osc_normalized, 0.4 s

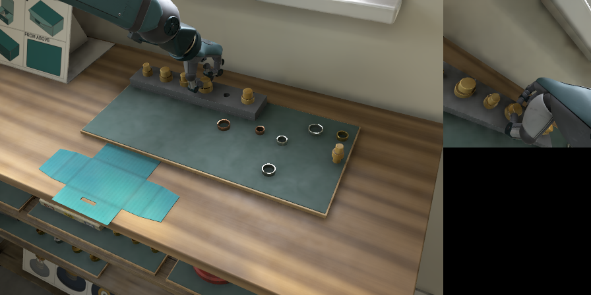R 707 -28 43, 0 0 -100, 100 -6 0, 10, tips 17 29 106, 18 63 108, 6 44 65. Camera 170 -525 584, 53 46 -71, 62 -79 -5

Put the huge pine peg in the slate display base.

[0.000, 0.000, 0.000, 0.000, 0.000, 0.000, 0.64, 0.002, -0.041, 0.012, -0.005, 0.057, 0.010, 0.000, 0.000, 0.000]
